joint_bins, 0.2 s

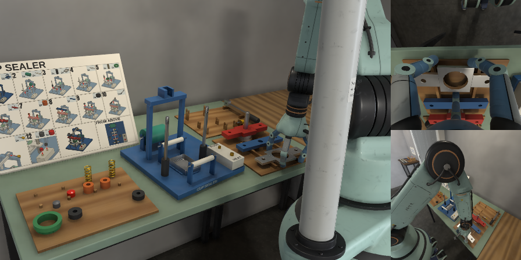R joints 33 33 130 23 11 -112, 280 -203 27, 0 0 -100, 55 83 0, 87, tips 0 -46 147, 30 17 147, -63 37 147. Torso joints 280. Base. Camera -325 650 571, 71 -57 -43, -60 -80 7

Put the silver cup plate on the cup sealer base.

128 128 128 128 128 128 145 128 134 128 128 128 128 128 128 128 128 128 128 128
